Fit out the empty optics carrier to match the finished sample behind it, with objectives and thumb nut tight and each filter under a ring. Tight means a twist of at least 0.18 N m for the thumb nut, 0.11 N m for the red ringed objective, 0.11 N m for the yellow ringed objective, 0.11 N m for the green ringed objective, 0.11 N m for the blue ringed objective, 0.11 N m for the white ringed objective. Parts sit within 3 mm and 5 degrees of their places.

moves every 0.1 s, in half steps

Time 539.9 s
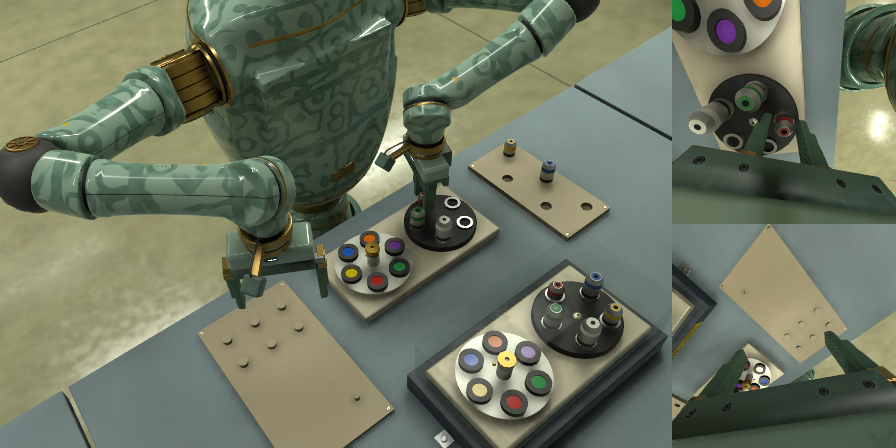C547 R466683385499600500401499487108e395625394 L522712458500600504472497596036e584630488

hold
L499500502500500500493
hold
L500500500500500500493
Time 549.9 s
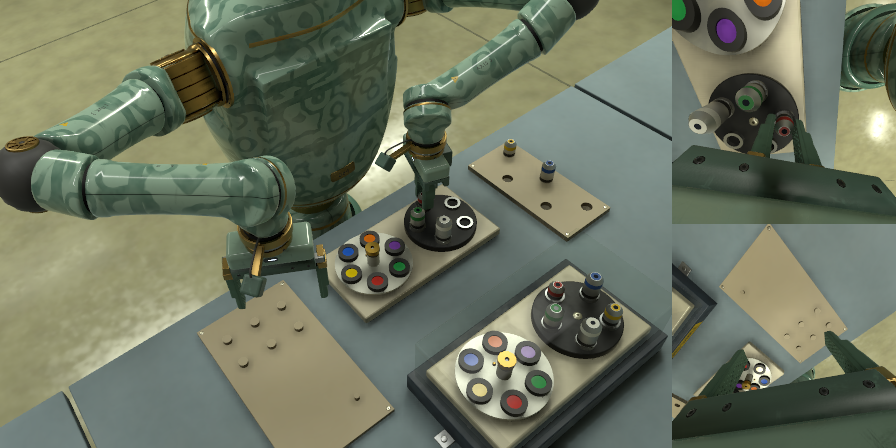C547 R466683385499600500401499487108e395625394 L522712458500600504472496596025e583628487

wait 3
L498500499500500500493
L498500499500500500504
hold
L500500500
hold
hold
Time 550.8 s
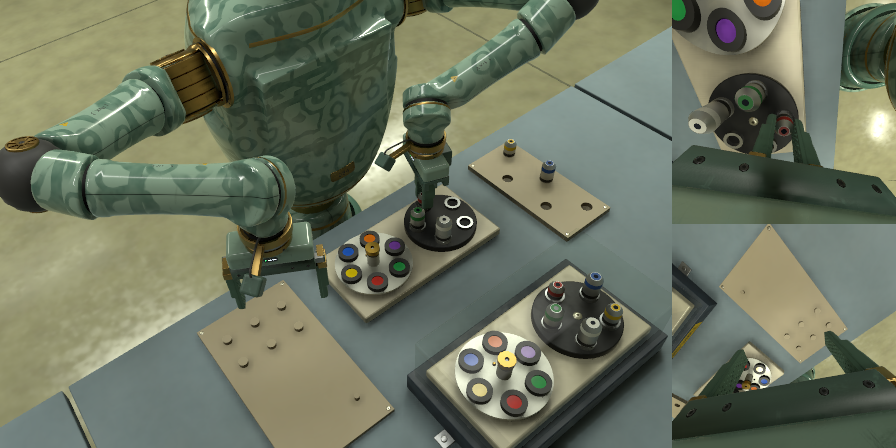C547 R466683385499600500401499487108e395625394 L522712458500600503472497596023e583628487

hold
hold
L500498500
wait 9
L499498502500516500500
L499498502500548500500
L499498502500570500500
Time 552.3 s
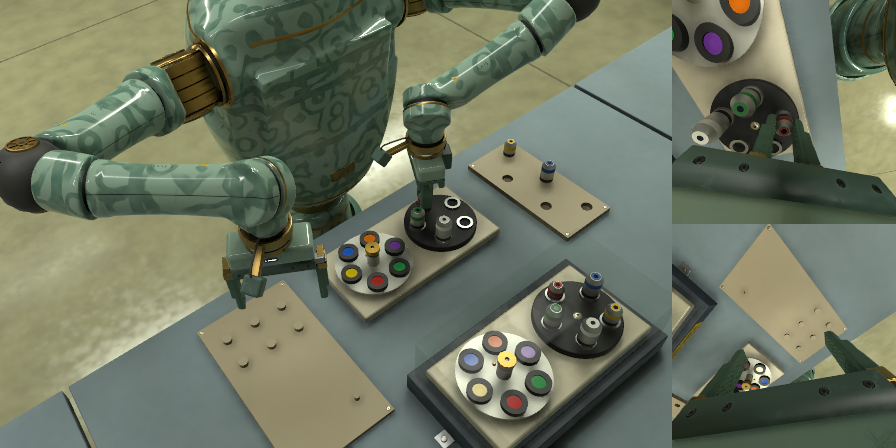C547 R466683385499600500401499487108e395625394 L522712459501600503496497600023e584629488

L499498502500578500500
L500498500500578500500
L500498500500578500500
L500498500500578500500
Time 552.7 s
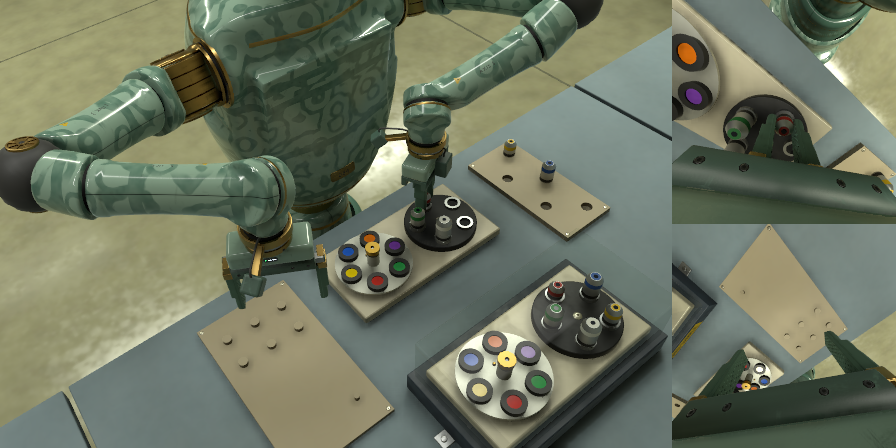C547 R466683385499600500401499487108e395625394 L522712460503600502552497585023e585633489

L499498502500580500500
L499498502500580500500
L499498502500578500500
L499498502500578500500
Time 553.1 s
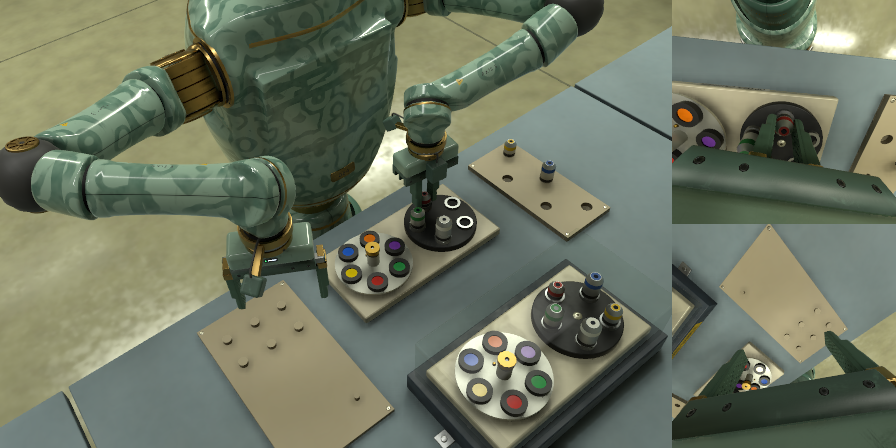C547 R466683385499600500401499487108e395625394 L523712462504600500591497541023e587637490

L500498500500580500500
L500498500500580500500
L500498500500578500500
L500498500500578500500
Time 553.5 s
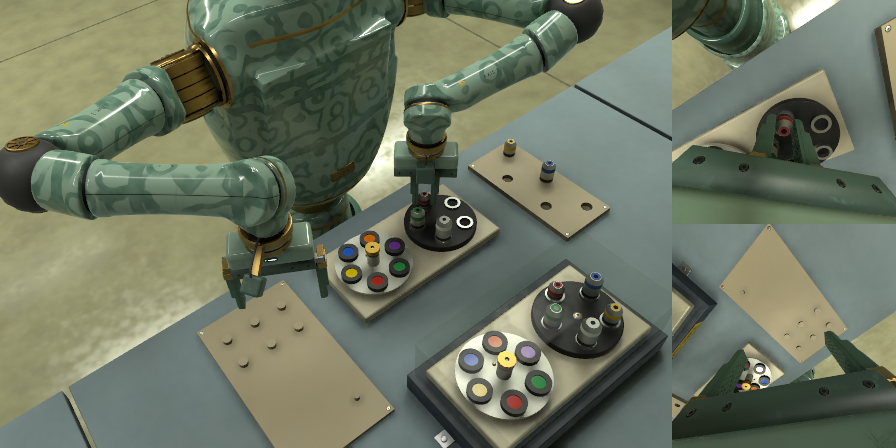C547 R466683385499600500401499487108e395625394 L524712462503600498598497482023e587641490

L500498500498578499500
L500498500498578499500
L500498500500580500500
L500498500500580500500
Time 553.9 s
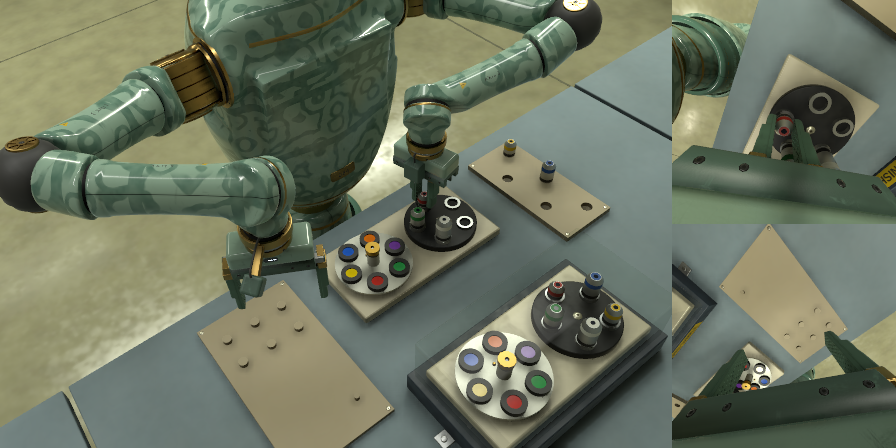C547 R466683385499600500401499487108e395625394 L526713462502600497571497430023e588645491

L500498500500578500500
L499498502500578500500
L499498502498564499500
L499498502500532500500
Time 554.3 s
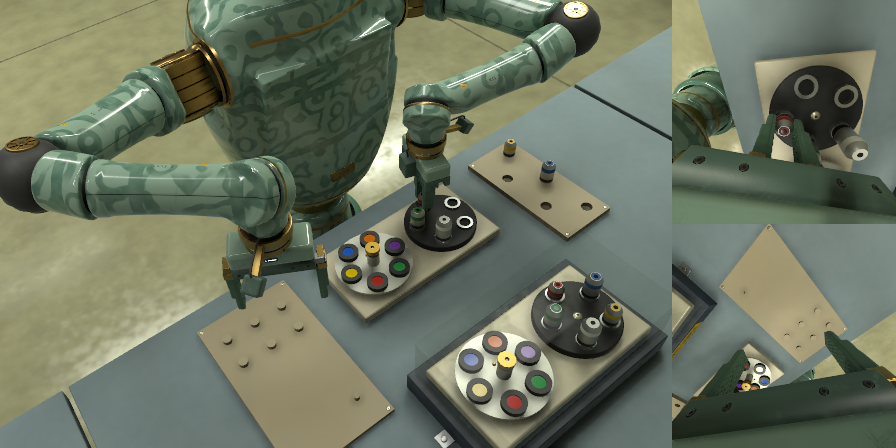C547 R466683385499600500401499487108e395625394 L527713461500600496529496404023e588649492

hold
hold
L499500502500500500514
L499500502500500500513
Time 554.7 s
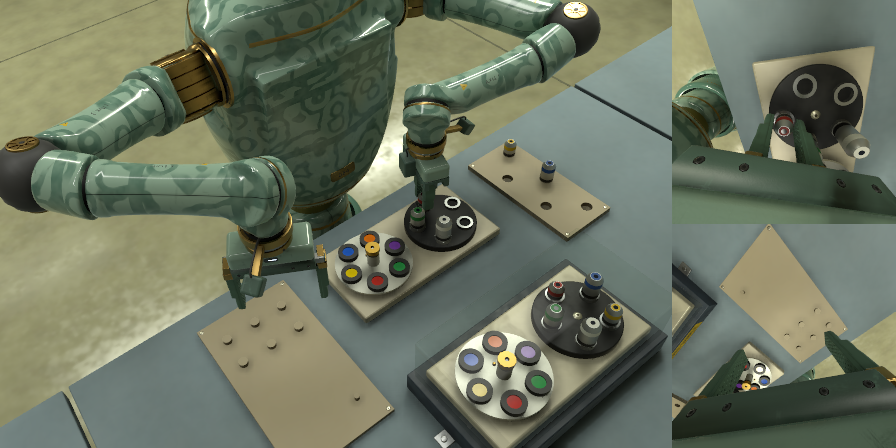C547 R466683385499600500401499487108e395625394 L527713461500600496527496404036e588649492

hold
L500498500
hold
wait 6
L499500502500488500500
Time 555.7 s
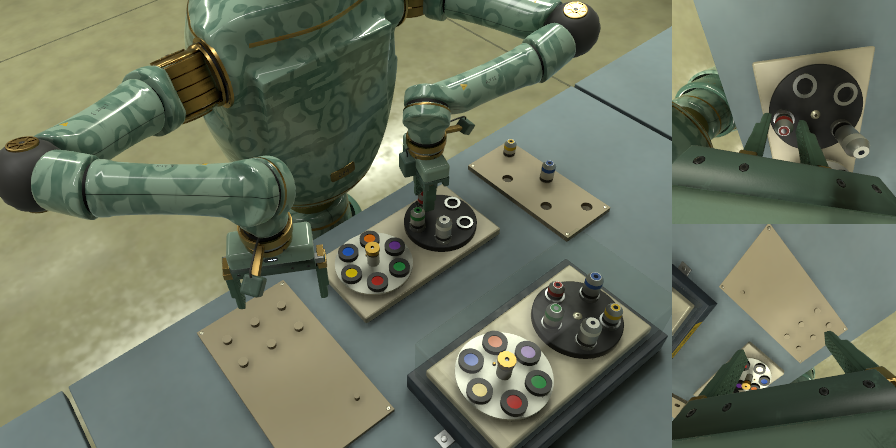C547 R466683385499600500401499487108e395625394 L527712461500600496529496404036e588649492

L499500502500464500500
L500498500500446500500
L500498500500440500500
L499500502500438500500
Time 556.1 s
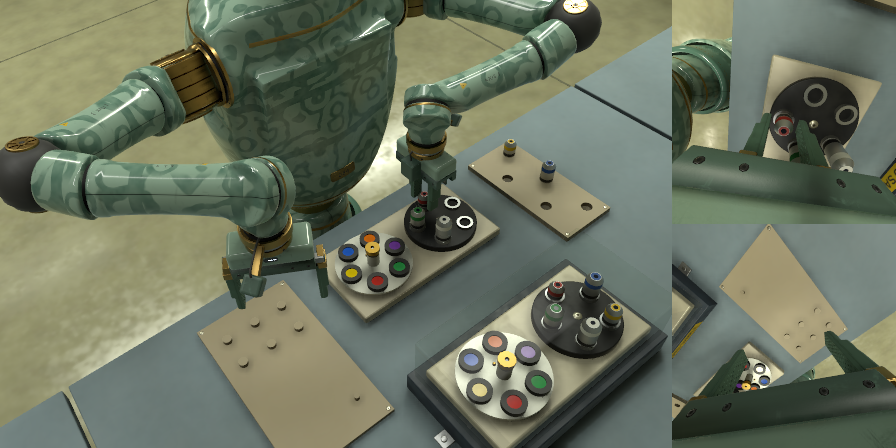C547 R466683385499600500401499487108e395625394 L526713462501600497564496423036e588646491

L499500502500438500500
L499498502500440500500
L499498502500440500500
L500498500498440499500
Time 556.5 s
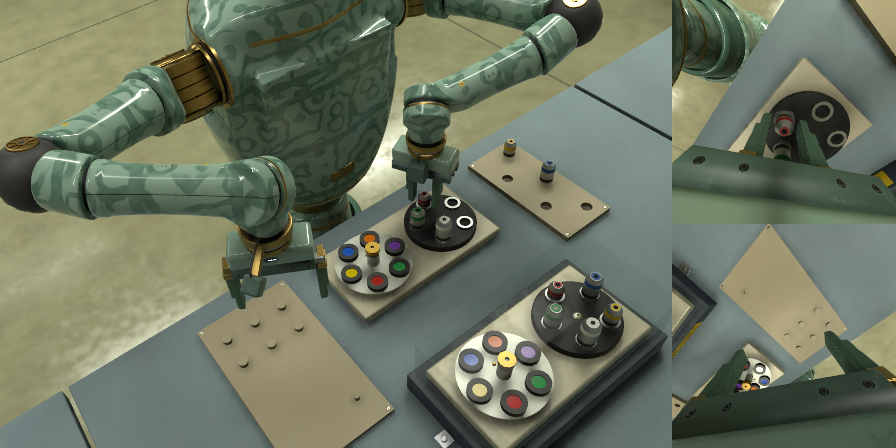C547 R466683385499600500401499487108e395625394 L525712462503600497591496460036e588643491

L500500500500438500500
L500500500500438500500
L500500500500440500500
L502500501500440500500
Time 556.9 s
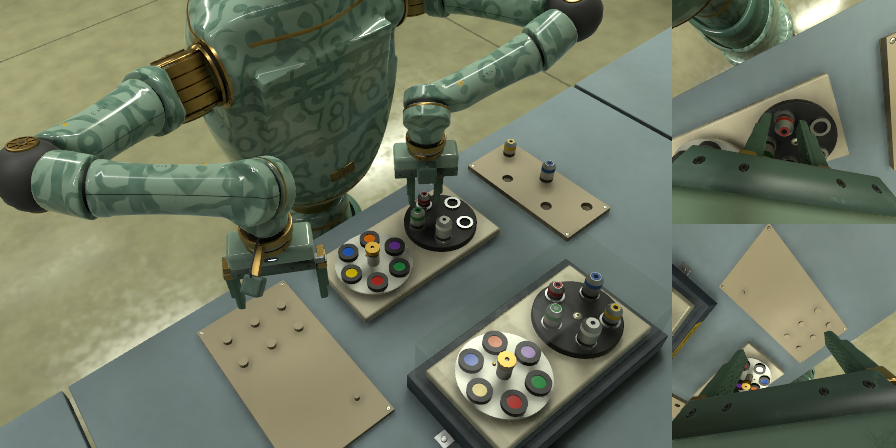C547 R466683385499600500401499487108e395625394 L524713462504600499600496505036e587640490

L500498500500438500500
L499498502500438500500
L499498502500440500500
L500498500500440500500
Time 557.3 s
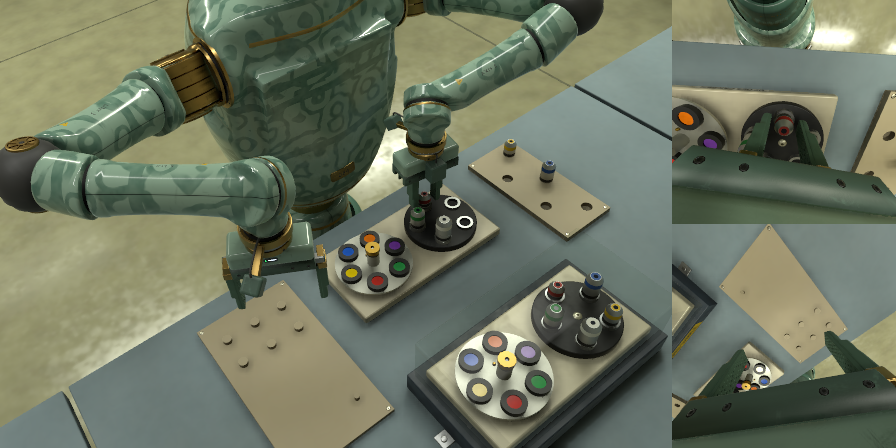C547 R466683385499600500401499487108e395625394 L523712461504600501587496549036e586637489

L499500502500440500500
L499500502500438500500
L500498500500438500500
L500498500500440500500
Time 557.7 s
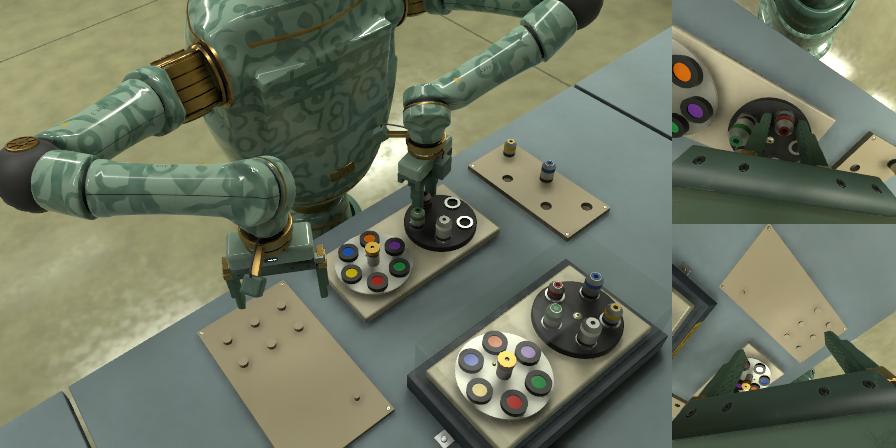C547 R466683385499600500401499487108e395625394 L522712460503600502555496583036e585634489

L500500500500440500500
L499500502500440500500
L501500503500438500500
L502498501500438500500
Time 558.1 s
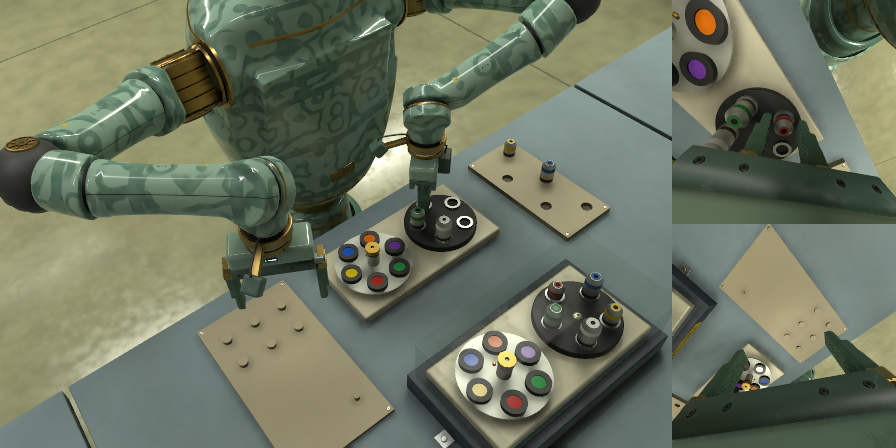C547 R466683385499600500401499487108e395625394 L522713459502600503512497599036e584630488

L500498500500440500500
L499500502500440500500
L497500501500450500500
L498498499500474500500
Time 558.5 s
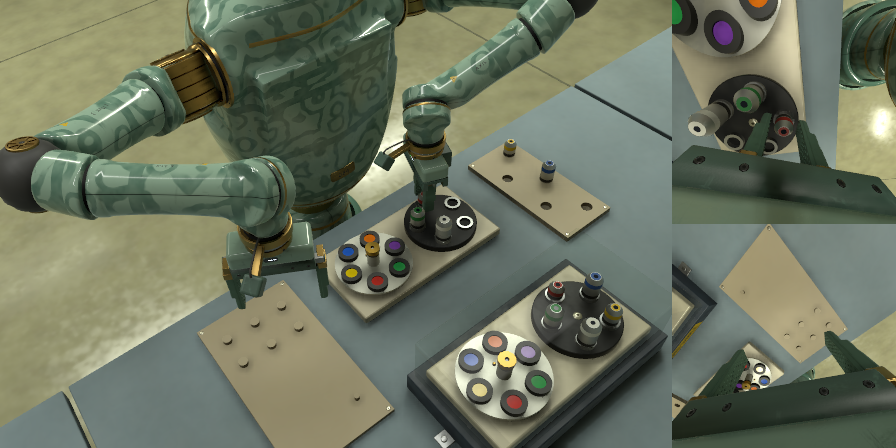C547 R466683385499600500401499487108e395625394 L522713458500600504473497596036e583627487

hold
hold
hold
L501500503
hold
